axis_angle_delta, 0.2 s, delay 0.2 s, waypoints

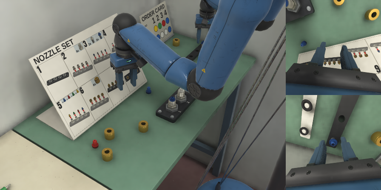R 443 -431 43, 0 0 -100, 87 50 0, 40. L 466 144 123, 0 0 -100, 47 88 0, 40. Base. Camera -109 891 812, 44 -65 -62, -82 -57 1

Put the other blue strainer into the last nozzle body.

right position: -0.1 0.0 0.0; rotation: 0.15 0.16 0.98 0.8; gripper: 0.8
left position: 0.0 0.0 -0.1
base: 0.1 0.0 0.0
